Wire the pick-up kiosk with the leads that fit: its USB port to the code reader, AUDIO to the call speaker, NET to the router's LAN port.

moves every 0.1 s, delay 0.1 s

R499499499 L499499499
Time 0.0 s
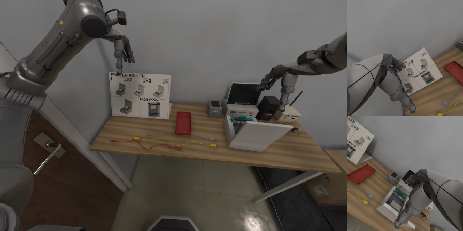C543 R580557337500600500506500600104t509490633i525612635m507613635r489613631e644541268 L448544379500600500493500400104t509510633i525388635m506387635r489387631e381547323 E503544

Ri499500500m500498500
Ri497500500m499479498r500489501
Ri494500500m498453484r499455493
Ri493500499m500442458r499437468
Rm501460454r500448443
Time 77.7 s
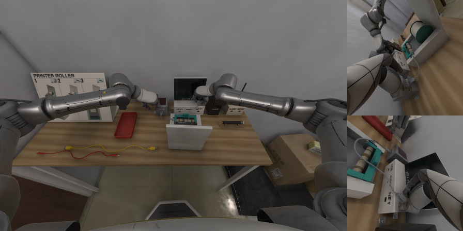C547 R538624395510595528412496547013t515530634i517571636m506547580r489544571e619568310 L466617373498594534400500496012t515470634i516430635m507453580r489457572e371564308 E497548

R499501499498500496500
hold
hold
Ri499501500
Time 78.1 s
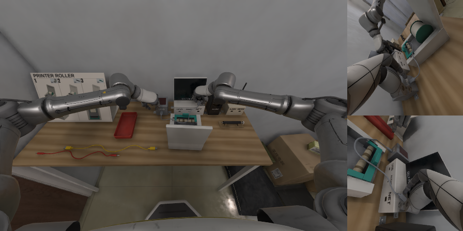C547 R538624394514595527412499547013t515530634i516571636m506547580r489544571e618567311 L466617373498594534400500496012t515470634i516430635m507453580r489457572e371564308 E497548

hold
Rt500502500i499498500
Rt501505500i501495500
Ri501494500
Rt501505500i501494500
Rt501504500i501493500
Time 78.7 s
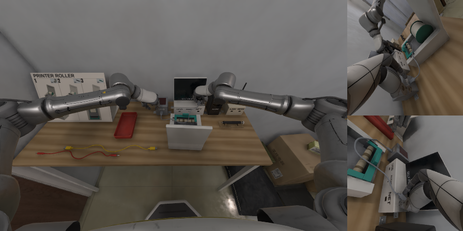C547 R538624395514595527412499547007t516535634i517568636m506547580r489544571e618567311 L466617373498594534400500496012t515470634i516430635m507453580r489457572e371564308 E497548

Rt501504500i501493499
Rt501504500i501492499
Rt500503499i501493498
Rt501509497i502488496m500500497r500500498
Rt501514495i502483494r500500497
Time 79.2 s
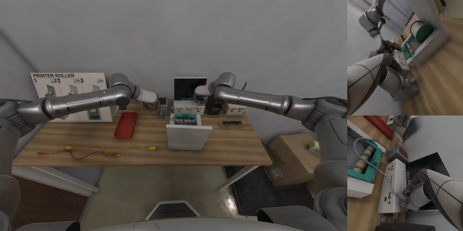C547 R538624395513595527412499547004t516536635i517564636m506547580r489544571e618567311 L466617373498594534400500496012t515470634i516430635m507453580r489457572e371564308 E497548

Rt501515495m501500497r500500497
Rt502518494i503482493m501500497r500500497
Rt502522492i504477491m500500497r500500497
Rt502523491i504476490m500500497r500500497
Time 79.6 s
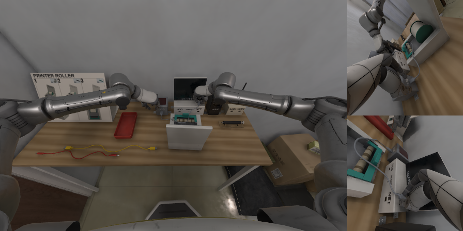C547 R538624394513595527412499547003t516537634i517563636m507547576r489544568e618567311 L466617373498594534400500496012t515470634i516430635m507453580r489457572e371564308 E497548

R500498498t502523491m500500497r500501497
R500497498t502523492m500500497r500501497
R500496498t503523492m500500497r500501497
R499492498t504523491i490479489m500500497r500501497
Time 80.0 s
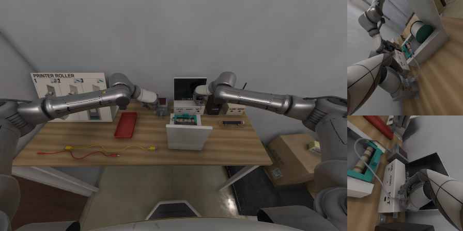C547 R538623394514595527412499547000t516538634i532559635m507548572r489545563e618566311 L466617373498594534400500496012t515470634i516430635m507453580r489457572e371564308 E497548

R499488497t505519493i489481491m500500497
R500486496t506512496i491486494m500501497r500501498
R500486495t505510497i498489496r500501499
R499488495t506512497
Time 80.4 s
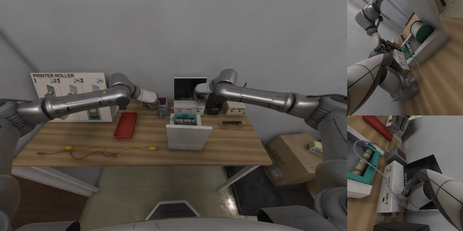C547 R538618393514595527412499547003t516536634i519563636m507548568r489546560e619563311 L466617373498594534400500496012t515470634i516430635m507453580r489457572e371564308 E497548

R499492497t506512497i501490497
Rt506512496i501490497
Rt506512496
Rt505511497
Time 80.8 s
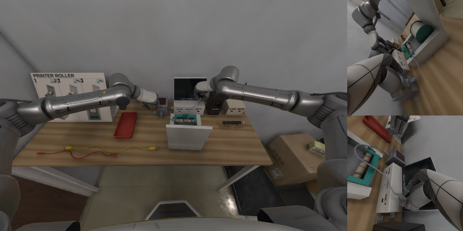C547 R538616393514595527412499547003t516537634i517564636m507549568r489546560e619562311 L466617373498594534400500496012t515470634i516430635m507453580r489457572e371564308 E497548

Rt506511497
R497497496500498500500t506511497
R493492492500495500500t506511497
R487488489500491500500t506511497
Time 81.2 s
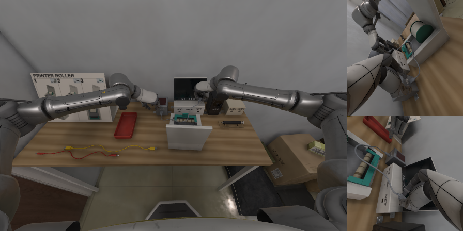C547 R537615392513595527411499546003t516537634i517564636m507549568r489546560e619561311 L466617373498594534400500496012t515470634i516430635m507453580r489457572e371564308 E497548

R481486486500487500500t506511497
R477488484500486500500t506511497
R474493485500487500500t506513496i502487496
R473498487500488500500t506512496i502488496
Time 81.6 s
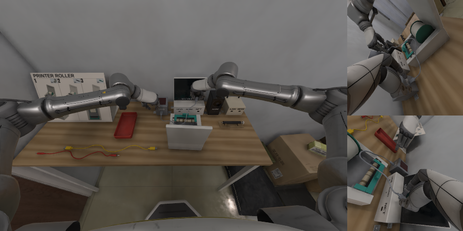C547 R528610387508595529404500529003t516537634i517564636m507549568r489546560e618558314 L466617373498594534400500496012t515470634i516430635m507453580r489457572e371564308 E497548

R471499489500488501500t505511497i501489497
R470499490499488501500t505511497
R469498490500488500500t505511497
R472497492500489500500t505510497i502488496
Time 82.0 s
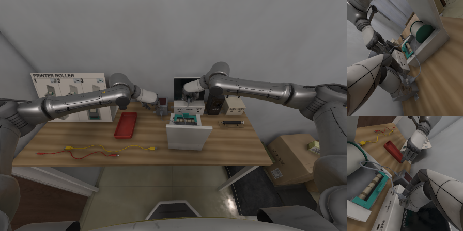C547 R516610383503595530401499511003t516537634i517564637m507548567r489546560e611558319 L466617373498594534400500496012t515470634i516430635m507453580r489457572e371564308 E497548

R478499494500491500500t505510497
R485500496500495501500t505510497
R493500497500498501500t505511497
Rt505511497
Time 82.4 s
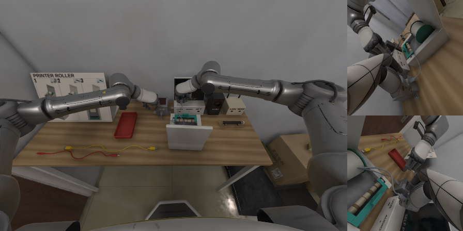C547 R507610381499595530400499501003t516537634i517564636m507548567r489546560e607559322 L466617373498594534400500496012t515470634i516430635m507453580r489457572e371564308 E497548

R501499499t505511497
Rt505511497
Rt505511497
Rt505511497
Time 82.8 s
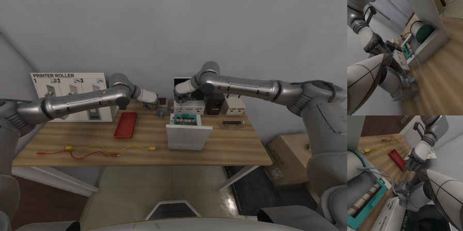C547 R507610381499595530400499500003t516537634i517564636m507548567r489546560e607559322 L466617373498594534400500496012t515470634i516430635m507453580r489457572e371564308 E497548

R500503499t505511497
R500507498t505511497
R500513498500500499500t505511497
R500516498t505511497
R499518498t505511497
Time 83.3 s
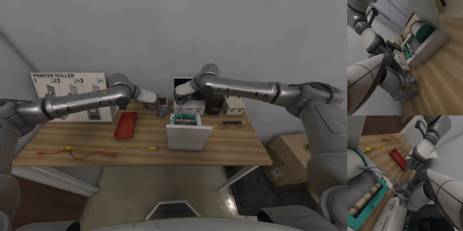C547 R507614381500595530400499500003t516537634i517564636m507548567r489546560e606562322 L466617373498594534400500496012t515470634i516430635m507453580r489457572e371564308 E497548

R499518498t505511497
R500518498t505511497
R500518499t505511497
R500519499t505511497
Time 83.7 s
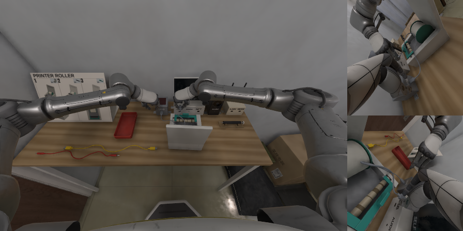C547 R507622381500595530400500500003t516537634i517564636m507548567r489546560e606567321 L466617373498594534400500496012t515470634i516430635m507453580r489457572e371564308 E497548

R500518499t505511497
R500514498t505511497
R500510498t505511497
R500505499t505511497
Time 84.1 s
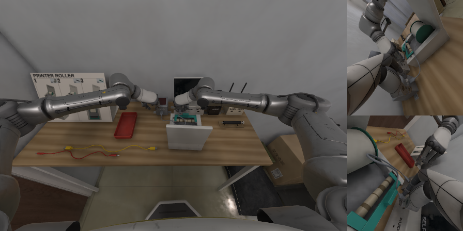C547 R507630381500595530400499500003t516537634i517564636m507548567r489546560e605571320 L466617373498594534400500496012t515470634i516430635m507453580r489457572e371564308 E497548

Rt500507498i501491497
Rt500505498i502492497
Rt499494502i499504502m500499509r500498508
Rt499498502i499501502m500499513r500497511
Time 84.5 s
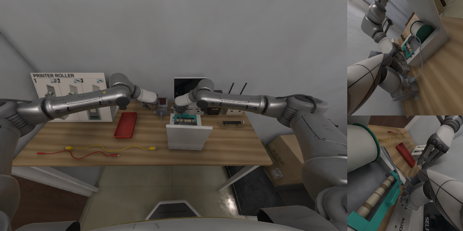C547 R507631381500595530400499500000t517543632i519555634m507548568r489546560e605571320 L466617373498594534400500496012t515470634i516430635m507453580r489457572e371564308 E497548

Rt500500502i500499501
Rt500503501
R500498499t500499500i500503500
R500491499499500500500t499496500i498508500
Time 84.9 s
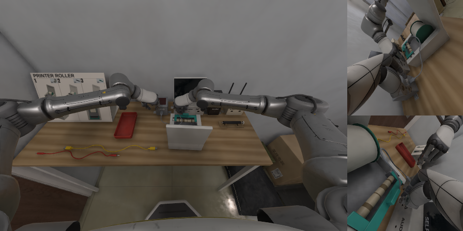C547 R507631381500595530400499500000t517542635i518556636m507547580r489543571e605571320 L466617373498594534400500496012t515470634i516430635m507453580r489457572e371564308 E497548

R499484500497500499500t499492500i498511500
R499478501496501499500t498490500i498511500
R499475503494501500500t498491500i499509500
R500476507492500500500
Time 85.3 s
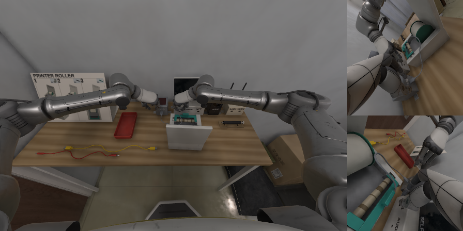C547 R506624381500597526400500501009t516533635i516568636m507548580r489543571e604565323 L466617373498594534400500496012t515470634i516430635m507453580r489457572e371564308 E497548

R500481511490500499500i500503500
R498485517488500499500
R496487522487500500500
R495489521489500500500
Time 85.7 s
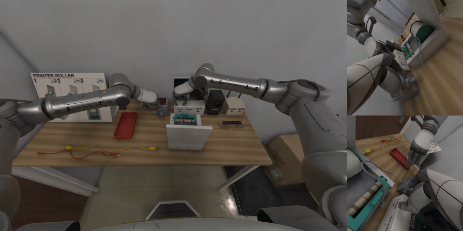C547 R506617387501599510400501501015t515529635i516572636m507548580r489543571e596560328 L466617373498594534400500496012t515470634i516430635m507453580r489457572e371564308 E497548

R497493516492500500500
R499496507
hold
hold
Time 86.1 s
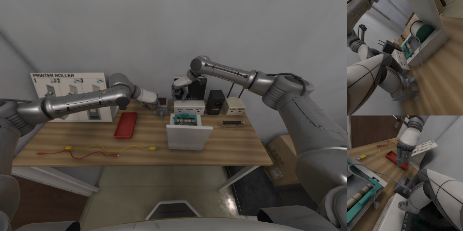C547 R505614392500600500400500501015t515529635i516572636m507548580r489543571e590559331 L466617373498594534400500496012t515470634i516430635m507453580r489457572e371564307 E497548

hold
R500500499
hold
hold
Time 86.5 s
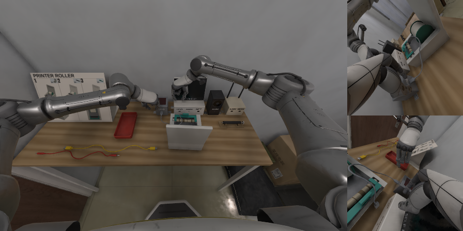C547 R505615392500600501400500501015t515529635i516572636m507548580r489543571e590559331 L466617373498594534400500496012t515470634i516430635m507453580r489457572e371564307 E497548

R501500499
hold
hold
hold
R513499495t501506500i500496500 L509499501497501500500t501496500i500503500
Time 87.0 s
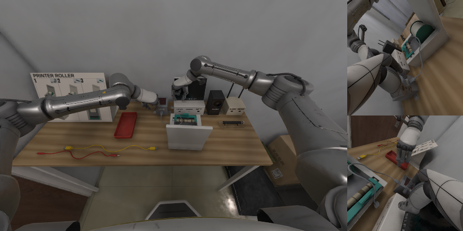C547 R505615392500600501400500501015t515529635i516572636m507548580r489543571e590559331 L466617373498594534400500496012t515470634i516430635m507453580r489457572e371564307 E497548

R528500491500501500500t501507500i500495500 L519499504494502500500t501494500i500504500
R542501488t501507500i500494500 L530498506492503500500i500504500
R547503485500501500500t501506500i501494500 L536498507490503500500t501495500i501505500
R543502484499502500500t501505500i501494500 L535499507488503500500t501496500i501504500
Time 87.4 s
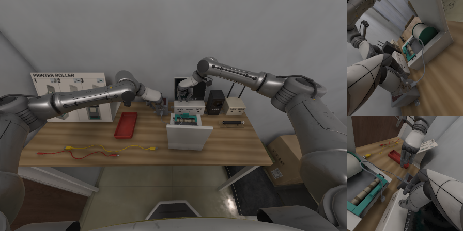C547 R518615389501600501400500502005t516536635i517567636m507548580r489543571e603559324 L475617375500597525400500499005t516464634i517434635m507454580r489457572e381563316 E497548

R536502485499502500500t501505500i501494500 L531501507488503500500t501496500i501505500
R528502486t501506500i500494500 L527502506489503500500t501496500i500504500
R520504487500501500500t501505500i501494500 L524503505489503500500t501496500i500505500
R512507487t500502499 L521507503491503500500t501496500i500505500
